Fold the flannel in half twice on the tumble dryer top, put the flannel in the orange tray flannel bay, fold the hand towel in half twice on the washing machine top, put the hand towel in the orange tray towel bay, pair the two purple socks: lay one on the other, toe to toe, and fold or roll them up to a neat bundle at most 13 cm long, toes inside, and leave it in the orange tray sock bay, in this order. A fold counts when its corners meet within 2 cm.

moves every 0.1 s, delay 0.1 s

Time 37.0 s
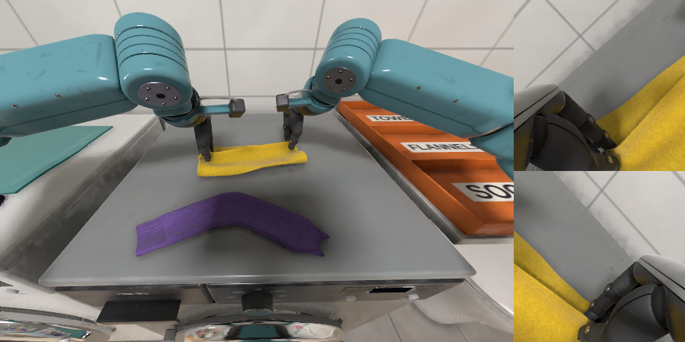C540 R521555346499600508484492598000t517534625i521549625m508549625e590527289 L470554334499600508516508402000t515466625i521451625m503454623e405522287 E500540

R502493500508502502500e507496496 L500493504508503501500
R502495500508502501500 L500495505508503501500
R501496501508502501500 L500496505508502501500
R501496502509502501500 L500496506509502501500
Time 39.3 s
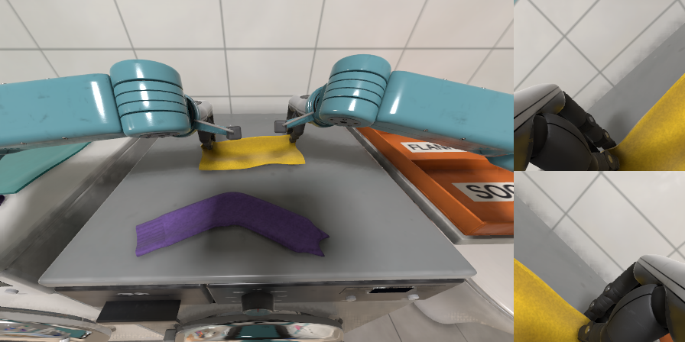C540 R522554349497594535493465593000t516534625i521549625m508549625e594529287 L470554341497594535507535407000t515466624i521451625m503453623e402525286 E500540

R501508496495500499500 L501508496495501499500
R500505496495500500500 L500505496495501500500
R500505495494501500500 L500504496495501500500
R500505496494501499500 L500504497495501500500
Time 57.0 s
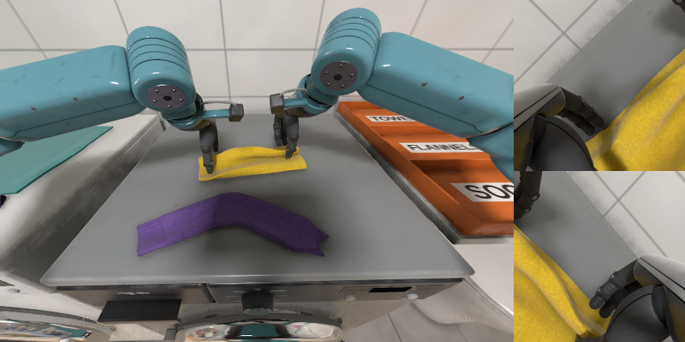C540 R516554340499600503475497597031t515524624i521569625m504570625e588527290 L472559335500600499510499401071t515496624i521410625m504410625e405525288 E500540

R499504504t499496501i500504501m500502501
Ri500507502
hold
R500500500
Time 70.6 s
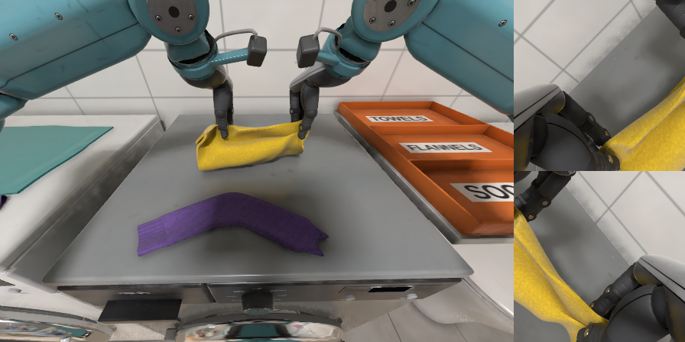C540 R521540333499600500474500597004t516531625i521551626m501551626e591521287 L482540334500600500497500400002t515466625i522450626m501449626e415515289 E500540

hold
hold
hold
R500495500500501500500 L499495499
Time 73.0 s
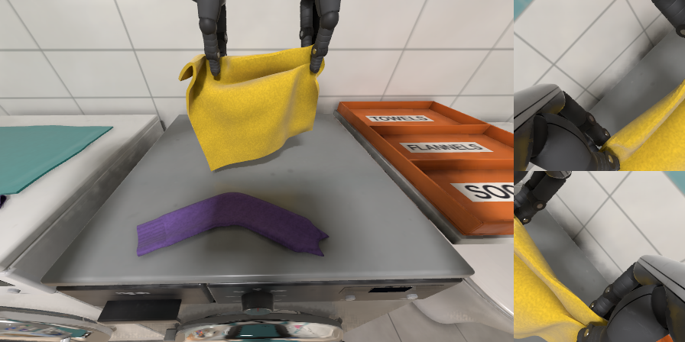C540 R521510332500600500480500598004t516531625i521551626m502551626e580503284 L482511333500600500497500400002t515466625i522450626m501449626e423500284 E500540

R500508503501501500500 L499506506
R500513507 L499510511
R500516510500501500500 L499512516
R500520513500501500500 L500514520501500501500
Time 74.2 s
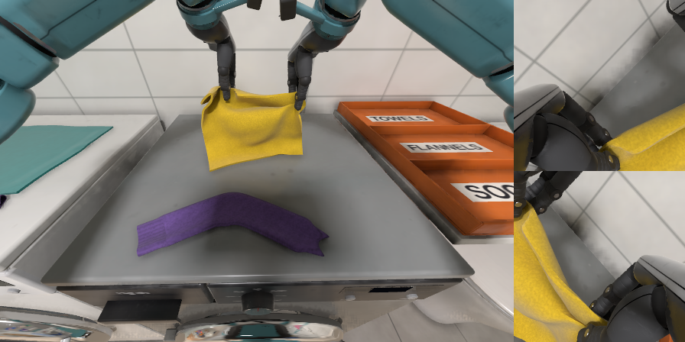C540 R520532349500600500485500599004t516531625i521551626m502551626e580516290 L482530356499600499495499400002t515466625i522450626m501449626e429511291 E500540

R500516521 L500519522501501499500e505508504
R500516522501501500500 L500520522
R499517521e492505504 L500520521501501500500
R499519520500501500500 L500520520500501500500
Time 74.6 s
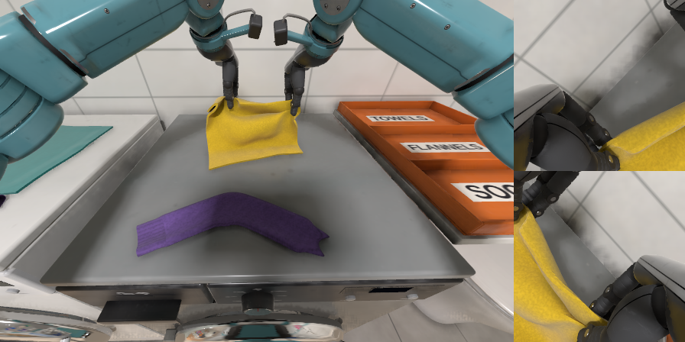C540 R520539358500600500486500599004t516531625i521551626m502551626e577519292 L483538365499600500494500400002t515466625i522450626m501449626e432515292 E500540

R500519518500502500500 L501521519500502500500
R500521519 L500523519
R500521519501501500500 L500522518501501500500
R500521518501502500500 L499521517501501500500
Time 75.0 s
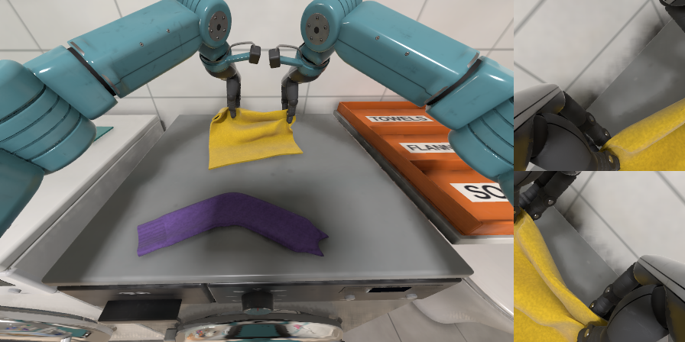C540 R520548366500600500488500599004t515531625i521551626m502551626e573524294 L483548373499600500492500400002t515466625i522450626m501449626e437520294 E500540

R499520517 L499523516501502500500
R500519516 L499522515
R500516514501501500500 L500519512500501500500
R500512510501502500500 L501514508500501500500
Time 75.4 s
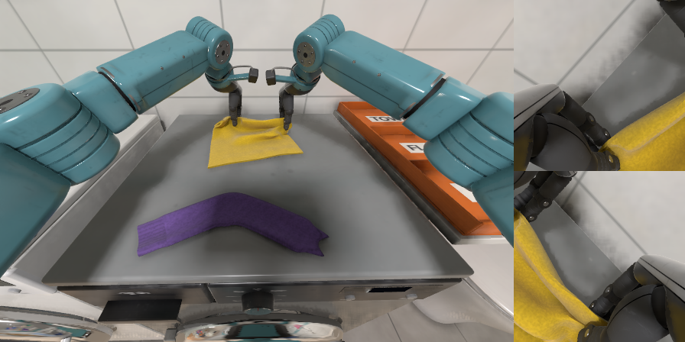C540 R520556373500600500491500600004t515531625i521551626m502551626e569527295 L482557379499600500489500401002t515466625i522450626m501449626e441525295 E500540

R499508507 L501510505
R499504503 L500505503
hold
R500500500500500500500 L500500500
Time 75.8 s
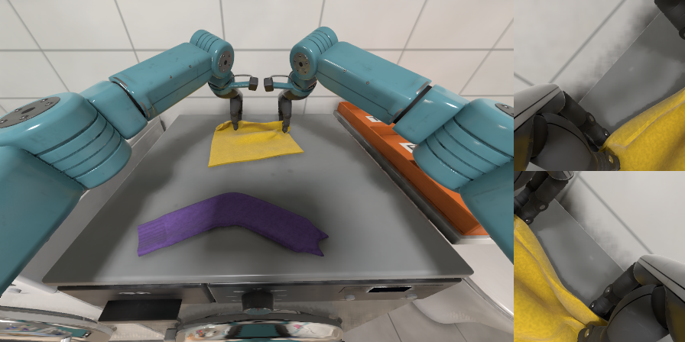C540 R520559375500600501492499600004t515531625i521551626m502551626e567529296 L482559381499600500489500401002t515466625i522450626m501449626e443527296 E500540

hold
R500500500
Rt504537484 Lt504463483i496523488
Rt502522493i499490496m502499498 Lt502478492i498509496m502501498
Rt500491501i500521503m501524502 Lt500511501i500478503m502476502
Rt500469500i500538501m501541500 Lt500534499i500462501m501460500
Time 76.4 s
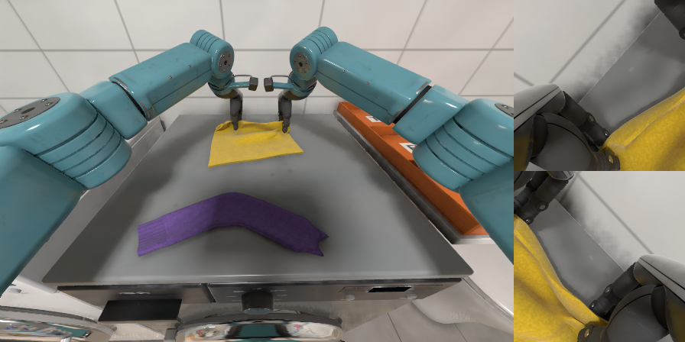C540 R520559375500600501492499600006t515531625i522552626m502553627e567529296 L482559381499600500489500401003t515466625i521448626m502447626e443527296 E500540

Rt500463499i499544498m501540498 Lt500540499i499456499m501460499
Rt500471498i499529497m502525497 Lt500530498i499471497m502476498
Rt500488498m502510498 Lt500512498m502490498
Rt500498499
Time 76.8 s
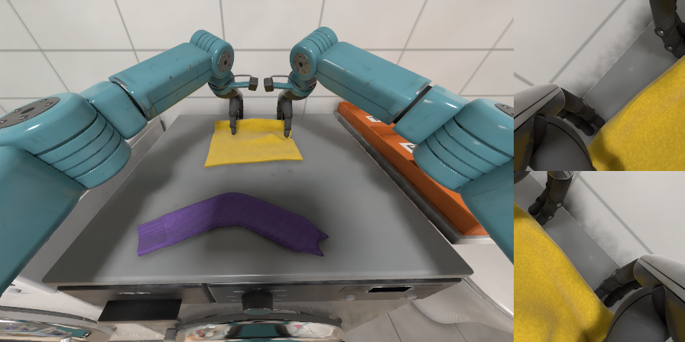C540 R520559375500600501492499600081t515498624i521595626m504594625e567529296 L482559381499600500489500401081t515502624i521405626m504406625e443527296 E500540

Rm500501500 Lm500499500
R500501500t500501500 L500501500
R500502500
R500502500 L500502500
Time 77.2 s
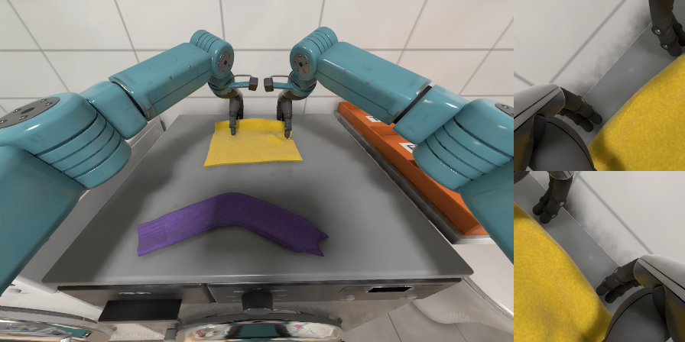C540 R520559375500600501492499600083t515498624i521596625m504596625e567529296 L482560381499600500489500401083t515502624i521404625m504404625e442527296 E500540

R500502500 L500502500
R500502500 L500502500
R500502500 L500502500
R500502500 L500502500
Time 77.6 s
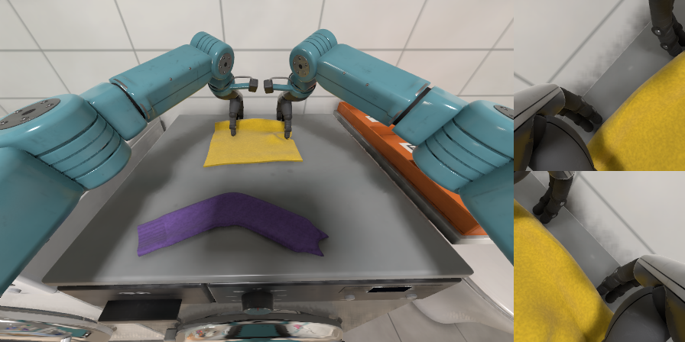C540 R520560375500600501492499600083t515498624i521596625m504596625e567529296 L482560381499600500489500401083t515502624i521404625m504404625e442527296 E500540

R500502500 L500502500t500500501
R500502500t500500501 L500502500
R500503501
hold
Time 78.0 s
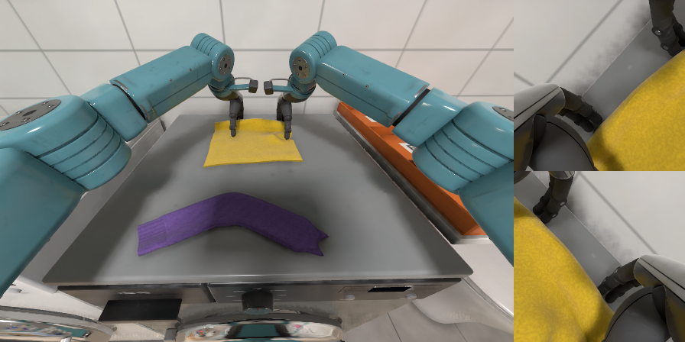C540 R520560375500600501492499600083t515498624i521596625m504596625e567530296 L482561381499600500489500401083t515502625i521404625m504404625e442528296 E500540

hold
L500503501
hold
Lt500501499
R500502500
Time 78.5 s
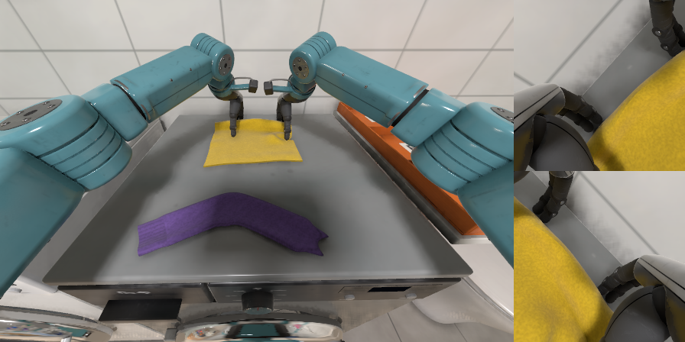C540 R520560375500600500492500600083t515498625i521596625m504596625e567530296 L482561381499600500489500401083t515502625i521404625m504404625e442528296 E500540

hold
R500501500 L500501501
R501498500t500500499 L500497501t500501500
R501493499 L500491501501498499500
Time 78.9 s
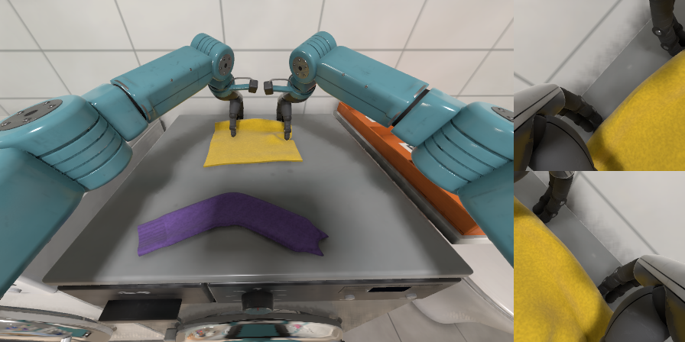C540 R520560375500600500492500600082t515498625i521596625m504596625e567529296 L482560381499600500489500401084t515503624i521404625m504404625e443527296 E500540

R501485498500499500500t500499499 L500481500501497499500
R501478498 L499474498500496499500t500499500
R501476497500498500500 L498472495500495500500
R501477496500498500500 L495474492500493500500
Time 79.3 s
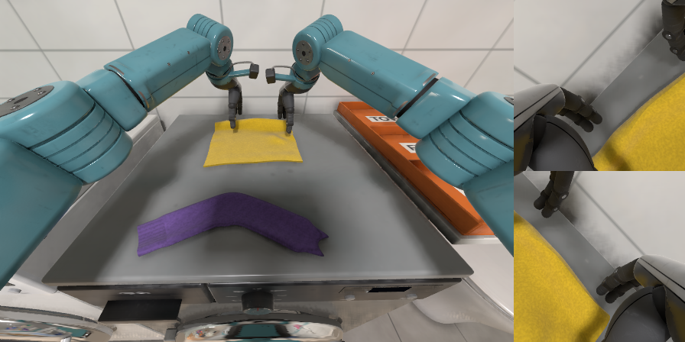C540 R520552374500600500490500599083t515497624i521596625m504596625e566526295 L482551380501600500495500400083t515502624i521404625m504404625e445522295 E500540

R503478493500498500500t500500501 L494477487500494500500
R504479491500498500500 L492481482500494500500
R508482490500497500500 L491484479500495500500
R509484490t500501500 L491487479500495500500
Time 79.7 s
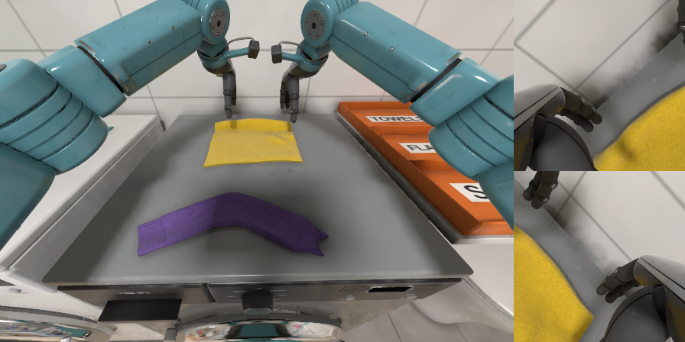C540 R522543370500600500487500599083t515497625i521596625m504596625e569522294 L479542373501600501504501400083t515502624i521404625m504404625e437518294 E500540

R508487491500499500500 L492491482500496500500
R506491493500499500500 L494496486
R503496496 L497499493499499500500
hold
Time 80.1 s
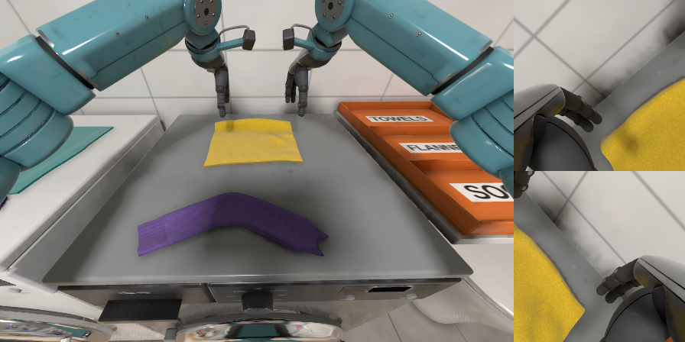C540 R525539367500600501485499599083t515498625i521596625m504596625e573520293 L476540367501600501508501400083t515502624i521404625m504404625e430518293 E500540

L500500500
R500500500
Rt500502500i500498500m500497500 Lt500495500i500503500m500503500
R499504500t500508500i500492500m500492500 L498503498t500490500i500509500m500508500
R498508500500501500500t500511500i500488500m500488500 L496506496t500488500i500512500m500512500e491500499
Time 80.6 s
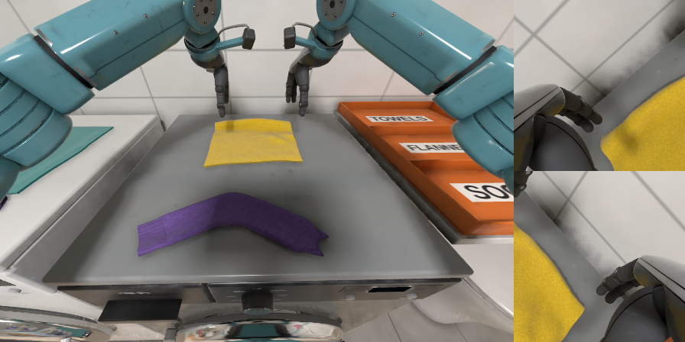C540 R525540367500600500485500599077t515500625i521593625m504593625e573521293 L476540367501600501508501400076t515498624i521407625m504407625e429518293 E500540

R497513500500502500500t500501500i501500500m500499500 L494511493t500494500i500505500m500510500
R497517500499502500500t500509500i500495500m500497500 L494513491t500495500i500505500m500505500
R497520501499503500500t500501500i500498500m500498500 L494517492499500501500t500496500m500501500
R496519501500503499500t500503500i500496500m500495500 L494519493t500490500i500507500m500501500
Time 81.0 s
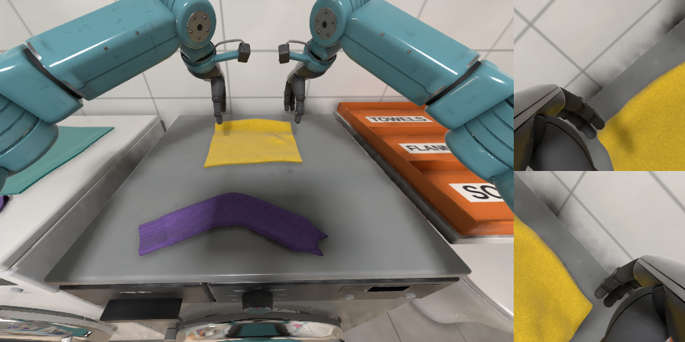C540 R524547368500600500488500599062t515509625i521586626m504587625e573524294 L474546364500600500508500400059t515490624i521416625m504416625e423521293 E500540

R497520500500502500500t500502500i500499500m500499500 L495520494t500499500i500501500
R498520499500502500500t501515498i500491499m500495499e505508501 L496521496t500502500
R499521499t500501500i500498500m500498500 L498522498
R499519499t500505500i500496500m500496500 L500520499e494508500
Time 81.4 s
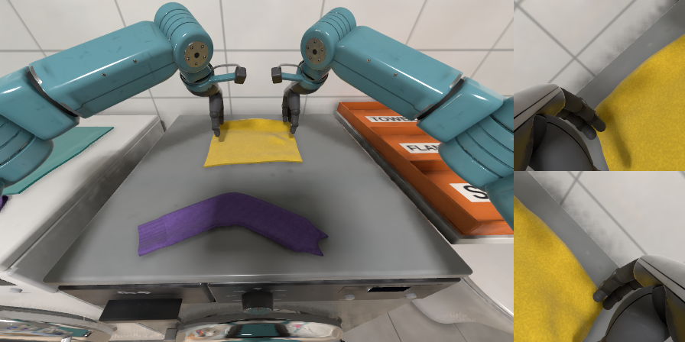C540 R523555367501600500491500600049t516517624i521580625m504582625e575528294 L472555361500600500508500400056t515488624i521417625m504417625e418525293 E500540

R499515500t499494500i500503500m500501500 L500515499
R500510500m500501500 L500511499
L500506500
R500502500t500498500
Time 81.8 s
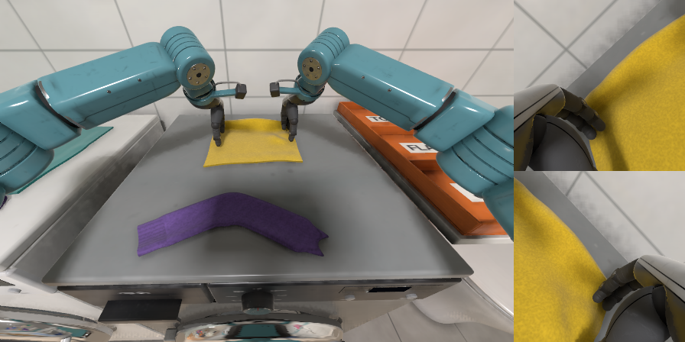C540 R523560367501600500491500600056t515511624i521582625m504583625e576530294 L472559361500600500508500400057t515489624i521417625m504417625e417527293 E500540

hold
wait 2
L500501500
R500502500 L500502500
R500503500 L500504500
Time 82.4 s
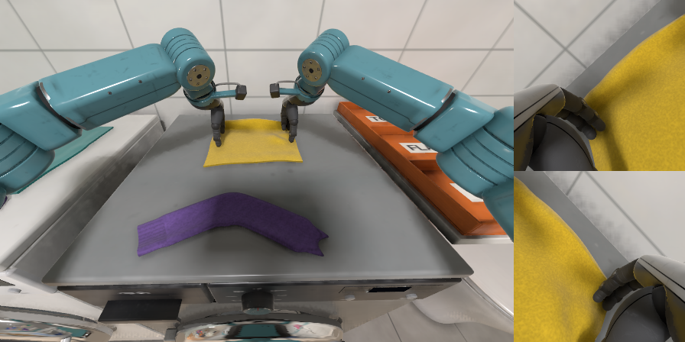C540 R522560367501600500491500600057t515511624i521583625m504583625e576531294 L472560361500600500508500400057t515489624i521417625m504417625e417527293 E500540

R500504500 L500504500
R500504500 L500505500
R500504500 L500505500
R500505500i501501501 L500505500i501500500
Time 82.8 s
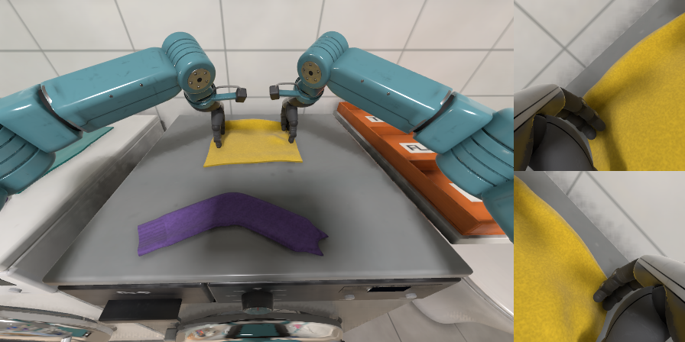C540 R522560367501600500491500600057t515511624i521583625m504583625e576531295 L472561361500600501508501400057t515489624i521417625m504417625e417528293 E500540

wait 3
Rt500505500i500496499m500495500 Lt500495500i500505500m500505500
R500505501
Rt500505500i500496500 L500505501i500505500
Rt500505500i500495500m500495500 Lt500495500i500505500m500505500
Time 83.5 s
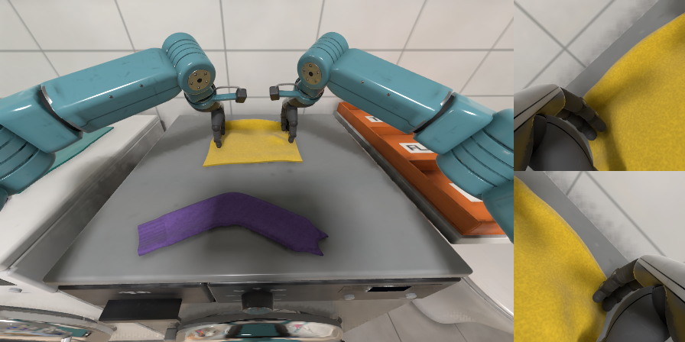C540 R522560367500600501491499600051t515514624i521581625m504580625e576531295 L472561361500600501508501400052t515487624i521420625m504420625e417528293 E500540

R500505500i500495500m500495500 Li500505500m500505500
Rt500504500i500495500 Lt500496500i500505500m500505500
Rt500504500i500495500m500495500 Lt500496500i500505500m500505500
Rt500504500m500496500 Lt500496500i500505500m500504500
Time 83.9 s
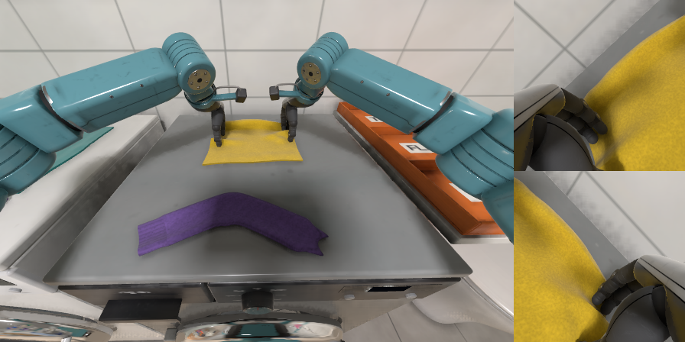C540 R522560367500600501491499600044t515517624i521577625m504575625e576531295 L472561362500600501508501400044t515484624i521424625m504425625e417528293 E500540

Rt500504500i500495500m500496500 Lt500496500i500505500m500504500
Rt500504500i500495500m500496500 Lt500496500i500505500m500504500
Rt500504500m500496500 Lt500496500i500505500m500504500
Rt500504500i500495500m500496500 Lt500496500i500505500m500504500
